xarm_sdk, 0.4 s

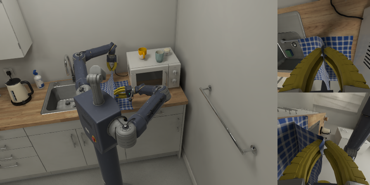R 319 360 1065, -81 58 -13, -15 1 99, 1. L 509 705 1069, -11 6 -99, 86 -49 -13, 1. Camera -364 -940 2176, 46 64 -61, 79 -61 -5
right.set_servo_cartesian([319.0, 360.4, 1065.4, 97.4, 4.7, -125.1])
right.set_gripper_position(5)
left.set_servo_cartesian([508.7, 705.3, 1068.8, -172.8, 0.1, 60.6])
left.set_gripper_position(5)

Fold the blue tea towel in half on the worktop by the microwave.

right.set_servo_cartesian([362.2, 335.8, 1014.1, 107.5, 5.2, -123.8])
right.set_gripper_position(7)
left.set_servo_cartesian([552.4, 680.9, 1016.0, -175.1, -0.4, 60.6])
